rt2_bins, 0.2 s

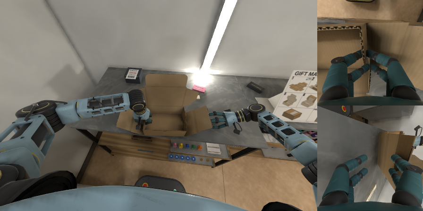R 468 -243 44, -7 85 -53, -4 52 85, 51, tips 19 -13 131, 19 54 131, -19 54 131, -19 -13 131. L 438 133 48, 14 0 -99, -4 100 0, 0, tips 20 -3 124, 19 -16 129, -19 -7 127, -19 7 127. Base. Head 7 53. Camera 127 8 616, 60 7 -80, 12 -99 0

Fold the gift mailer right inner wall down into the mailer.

0 127 140 138 125 127 128 138 128 128 128 128 128 128 128 128 128 128 128 128 128 128 128 128 128 128 255 128 128 128 128 128 128 128 128 128 128 128 128 128 128 128 128 128
